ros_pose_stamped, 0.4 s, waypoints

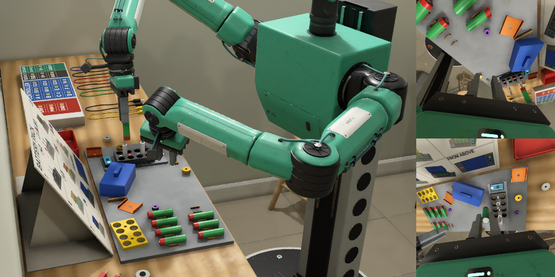R 550 -227 1018, 6 18 -98, -30 -93 -19, 17. L 541 -29 983, -28 -35 -89, 53 -83 16, 27. Camera 1294 1138 1767, -53 -71 -46, -81 59 3
right_pose: {position: {x: 0.5499, y: -0.2271, z: 1.0181}, orientation: {x: -0.983, y: 0.156, z: -0.015, w: 0.095}}
right_gripper: {position: 0.0169}
left_pose: {position: {x: 0.5410, y: -0.0287, z: 0.9828}, orientation: {x: 0.939, y: 0.255, z: -0.188, w: 0.138}}
left_gripper: {position: 0.0269}

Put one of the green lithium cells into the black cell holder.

right_pose: {position: {x: 0.5580, y: -0.2369, z: 0.9988}, orientation: {x: -0.988, y: 0.157, z: -0.001, w: 0.002}}
right_gripper: {position: 0.0000}
left_pose: {position: {x: 0.5411, y: 0.0081, z: 0.9736}, orientation: {x: 0.977, y: 0.135, z: -0.136, w: 0.099}}
